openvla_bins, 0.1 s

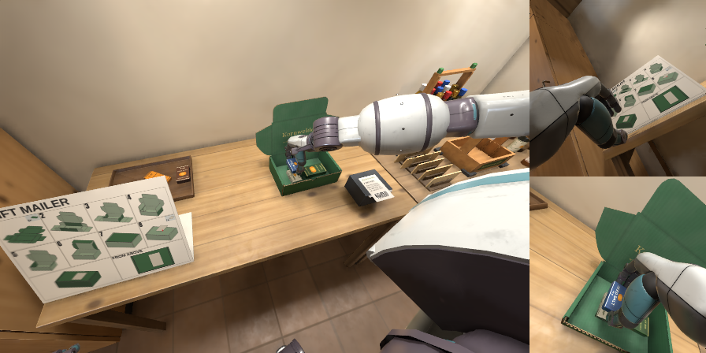R 122 -52 796, -1 66 75, -31 -72 62, 64, tips 22 16 153, 30 101 154, 6 101 154. L -419 417 434, -34 -28 90, 19 92 35, 44, tips 21 -26 153, 30 -90 155, 6 -90 155. Base. Head -35 49. Camera 1449, 0 -65 -76

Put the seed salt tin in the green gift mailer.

128 134 137 128 128 128 106 128 128 128 128 128 128 128 128 128 128 128 128 128 128 128 94 128 128 128 128 128 128 128 128 128 128 128 128 128 128
